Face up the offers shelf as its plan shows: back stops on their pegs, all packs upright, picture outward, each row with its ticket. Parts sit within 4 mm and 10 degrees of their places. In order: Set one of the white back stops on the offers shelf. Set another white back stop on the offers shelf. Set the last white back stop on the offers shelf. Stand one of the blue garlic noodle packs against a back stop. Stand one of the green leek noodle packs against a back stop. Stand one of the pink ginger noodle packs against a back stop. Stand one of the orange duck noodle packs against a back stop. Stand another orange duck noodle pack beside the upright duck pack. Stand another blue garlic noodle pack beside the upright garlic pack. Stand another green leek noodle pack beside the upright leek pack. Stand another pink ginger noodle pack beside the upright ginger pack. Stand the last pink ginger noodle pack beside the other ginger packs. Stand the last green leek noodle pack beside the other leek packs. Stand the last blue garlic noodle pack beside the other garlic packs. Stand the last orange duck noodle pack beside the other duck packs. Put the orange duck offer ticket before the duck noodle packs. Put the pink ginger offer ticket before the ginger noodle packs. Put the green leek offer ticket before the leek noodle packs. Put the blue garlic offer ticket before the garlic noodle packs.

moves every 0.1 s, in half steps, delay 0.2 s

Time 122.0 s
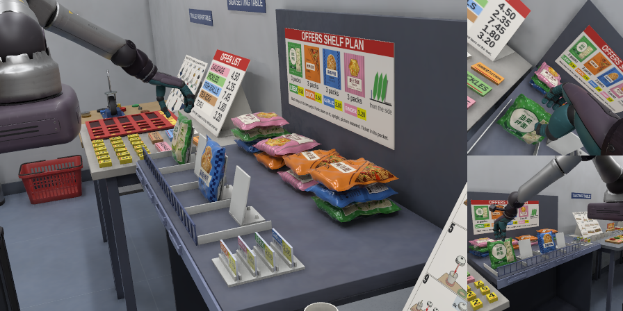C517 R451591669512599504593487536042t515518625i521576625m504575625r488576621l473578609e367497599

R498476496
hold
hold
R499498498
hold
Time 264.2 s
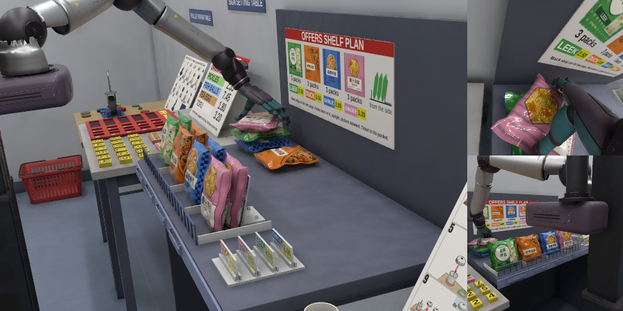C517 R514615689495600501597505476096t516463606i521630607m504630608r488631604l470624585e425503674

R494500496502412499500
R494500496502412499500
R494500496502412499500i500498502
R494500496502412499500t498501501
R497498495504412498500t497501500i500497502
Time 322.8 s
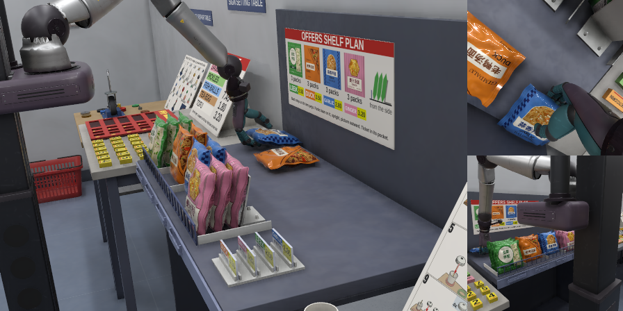C517 R514623687573564524439577481050t515518624i521583626m504583625r488585621l472589609e437499677

Rt500499500
Rt500506499i500495500m500497500r500499500
Rt501518496i500489499m500494499r500497500
Rt502530491i500483497m500491498r500496500l499500500
Rt502526491i499485497m500493498r500495500l500499500
Rt502524491i499481496m500490498r500495500
Rt502523492m501489498r500495500l500501500
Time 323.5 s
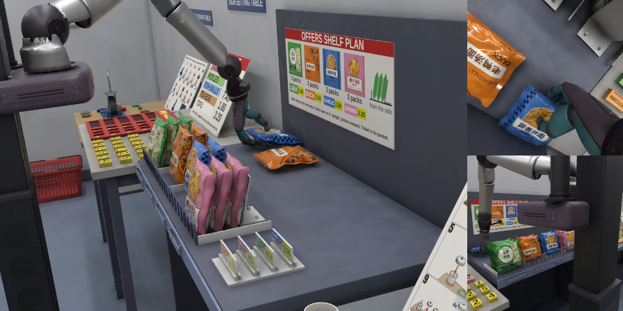C517 R514623687573564524439577481032t516531622i521577625m504578625r488582621l472588610e437499677

Ri500480496m501488498l499503499
R499496498t503525490m501490498r500496500
R494484496498500505500
R483462492494500516500
R471438489490500527500
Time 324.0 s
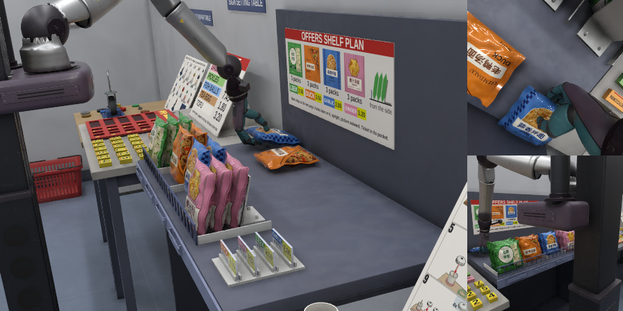C517 R514622687573564524439577481031t516530623i521576625m504576625r488578622l473586610e437499677

R463420486490500535500t502528489i499481496m500490498r500497499
R458410484489500538500
R457404483487500539500
R455400483487500535500
R454392482489500529500
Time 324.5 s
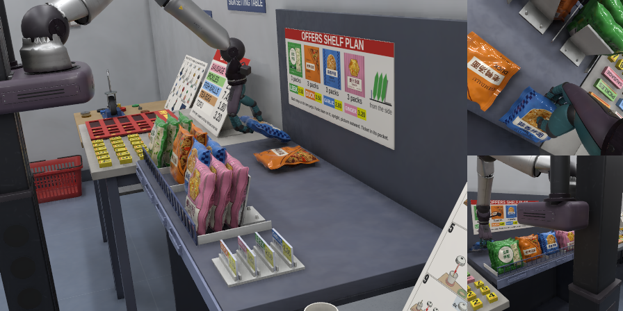C517 R507609685558579520425561476030t516530623i521575625m504575625r487576621l473586610e433490677

R450386481493500523500
R449382480495500518500
R451388481497500512500
R459402484497500508500
R465422487498500505500e458460495
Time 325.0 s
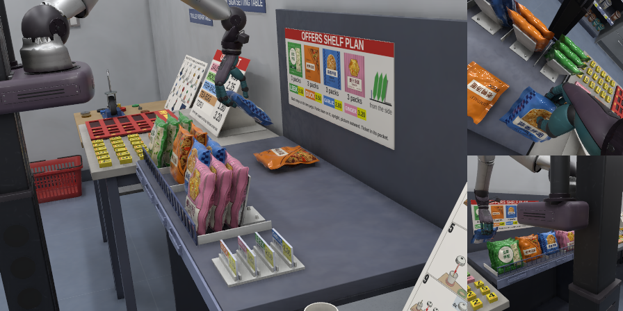C517 R497587681542589515415545473030t516530623i521575625m504575625r487576621l473586610e425476673

R475442489e465478505
R483462492499500503500e476490509
hold
hold
hold
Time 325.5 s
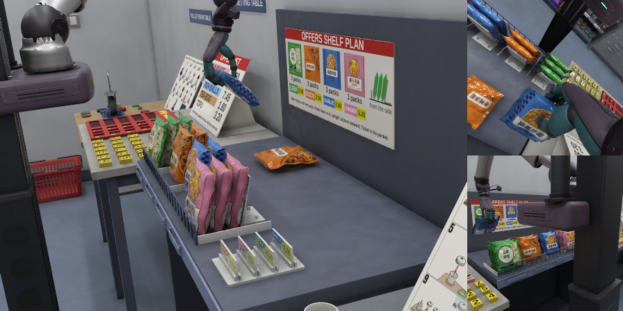C517 R491573679539591513413541472030t516530623i521575625m504575625r487576621l473586610e419470673

hold
B496500500
B484500500
B468500500
B454500500
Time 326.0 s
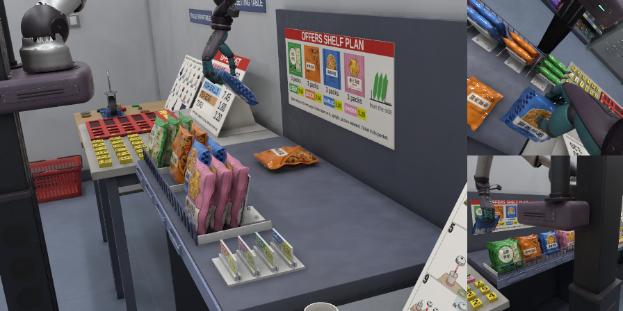C517 R489573678538591513413541472030t516530623i521575625m504575625r487576621l473586610e416470672

B447500501
B448500501
B456500500
B470500500
B487500500
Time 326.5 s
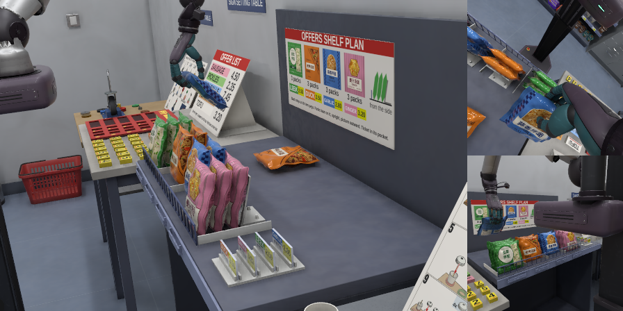C517 R463572670539591513413541472030t516530623i521575625m504575625r487576621l473586610e392470665

hold
hold
R502494479499482503500t501528489 B499500500
R495486460499464507500
R492480440496446511500
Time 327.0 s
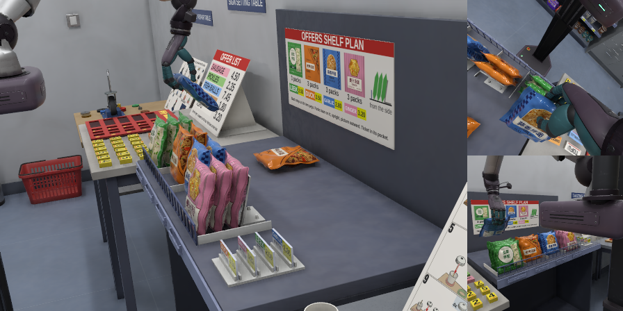C517 R461573669538591514414540470030t516530623i521575625m504575625r487576621l473587610e389470663

R495480432492434512500
R500482429491428513500
R498480428490426511500
R497480427489426510500
R494484426487426510500
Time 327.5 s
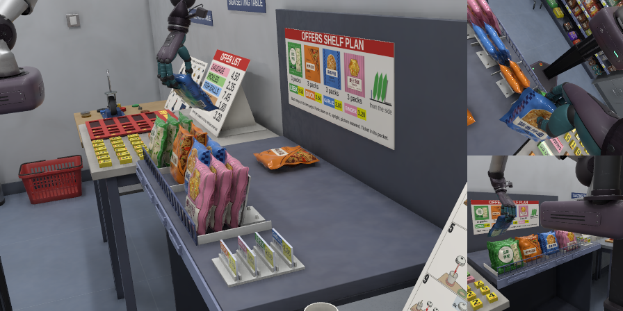C517 R459569656521595523434532432030t516530623i521575625m504575625r487576621l473587610e389466658

R496484425486426509500
R497484427485426507500
R497484427484426503500
R495486427484426503500
R495486427483426501500
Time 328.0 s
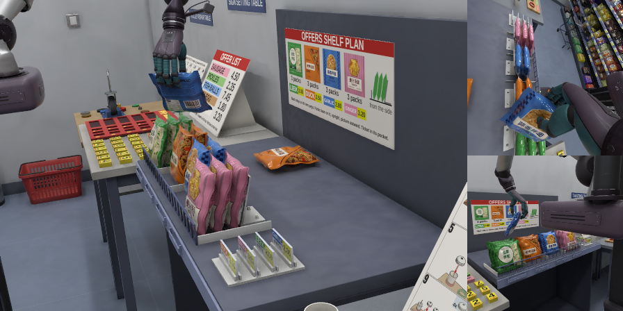C517 R458566641503598521478521405030t516530623i521575625m504575625r487576621l472587610e386460654

R494488430484424499500
R494490430485424496500
R492492431485426496500
R493492428484426494500
R493494428486426493500
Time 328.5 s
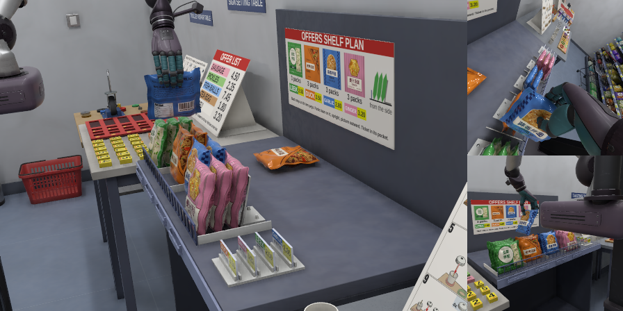C517 R457564626495600508532510406030t516530623i521574625m504575625r487576621l472587610e380453649

R491496427487426491500
R491498427489426490500
R489500428490426487500
R490504430491426486500
R489508428493426485500
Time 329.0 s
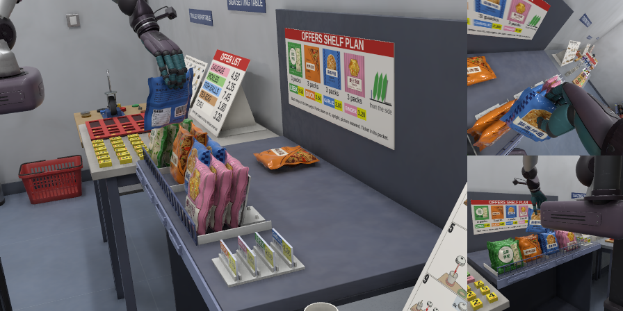C517 R456564610500600497577498436030t516530623i521574625m504575625r487576621l472587610e375448643

R489512428495426485500t502529488i500482496
R488516426495426485500
R490522425497426484500
R490534425500426485500
R490548425501426484500
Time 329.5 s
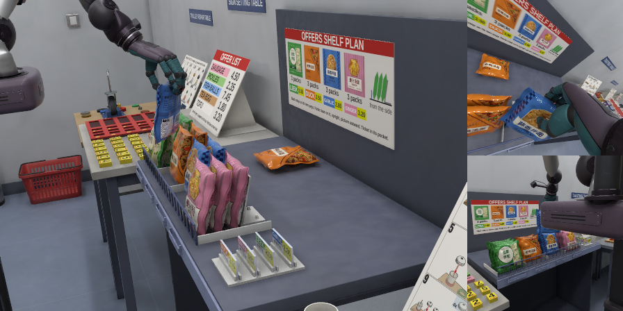C517 R455567595513599496598487487030t516530623i521574625m504575625r487576621l472587610e386453643

R490572432505434487500e671602412
R491592442506446489500e659618409
R493598461505466491500e624614425
R494590478e586596447
R496570491
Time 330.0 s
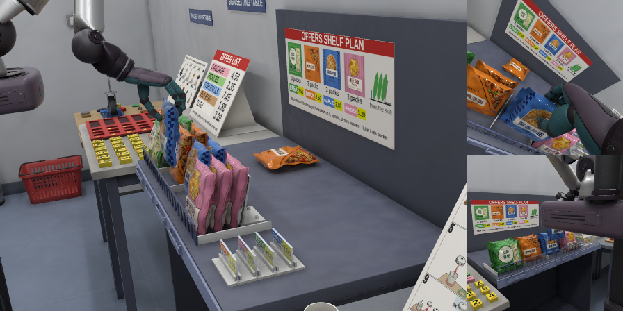C517 R454582583521598505593478530030t516530623i521574625m504575625r487576621l472587610e418473628

R497550497
R497528499500500500500
hold
hold
hold
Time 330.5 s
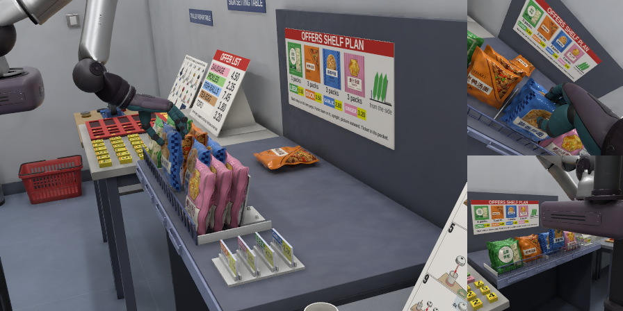C517 R454592582522597506592477532030t516530623i521574625m504575625r487576621l472587610e425483623

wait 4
R498498501
hold
hold
R506514504
R511530506501500502500
R514546507499502503500
R511552504
R503550503
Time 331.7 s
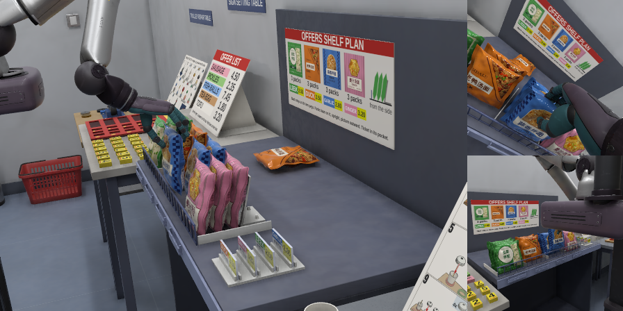C517 R455596583522597506592478532030t516530623i521574625m504575625r487576621l472587610e427486624

R500544500500500500500
R498532501
R497520499
R498510501
R497504499
